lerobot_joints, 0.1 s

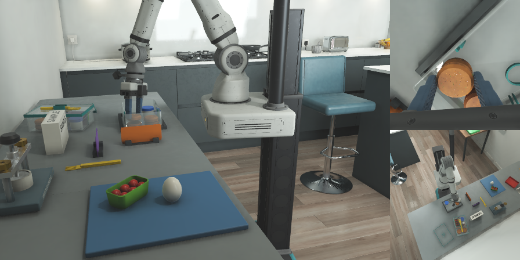R joints -4 22 136 28 18 7, 438 60 50, 8 15 -98, -47 -87 -17, 55. Torso joints 552. Base. Camera 291 1267 383, -7 -95 -32, -100 7 -2
{"j1.pos": -4.1, "j2.pos": 22.2, "j3.pos": 135.8, "j4.pos": 27.6, "j5.pos": 18.5, "j6.pos": 6.6, "grip.pos": 50, "t1.pos": 552.4, "forward.pos": 0.0, "left.pos": 0.0, "turn_left.pos": 0.0}

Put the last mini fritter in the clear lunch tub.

{"j1.pos": -4.2, "j2.pos": 23.1, "j3.pos": 135.8, "j4.pos": 28.8, "j5.pos": 17.7, "j6.pos": 5.6, "grip.pos": 48, "t1.pos": 552.4, "forward.pos": 0.1, "left.pos": 0.0, "turn_left.pos": 0.0}
